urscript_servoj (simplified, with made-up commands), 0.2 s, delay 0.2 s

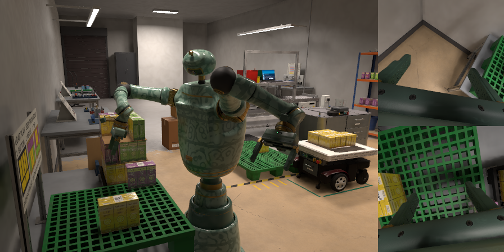R joints 111 43 -111 118 -134 89 65, 489 -195 413, 33 -8 -94, -22 -98 1, 90. L joints 130 26 87 135 55 131 -17, 220 559 514, 74 16 -66, 21 -98 0, 110. Torso joints 319. Base. Camera 957 1131 838, -57 -80 -22, -81 58 0
right: servoj([1.9303, 0.7559, -1.9389, 2.0671, -2.3466, 1.5546, 1.1337])
right: rq_move(47)
left: servoj([2.2638, 0.4534, 1.5213, 2.3572, 0.9536, 2.2891, -0.3033])
left: rq_move(0)
set_torso([0.319])
set_base([0.000, 0.000, 0.0000])

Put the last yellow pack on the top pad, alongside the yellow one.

right: servoj([1.8024, 0.4338, -1.8953, 1.8198, -2.3753, 1.5471, 1.2368])
left: servoj([2.2596, 0.4550, 1.5273, 2.3564, 0.9585, 2.2883, -0.3041])
set_torso([0.320])
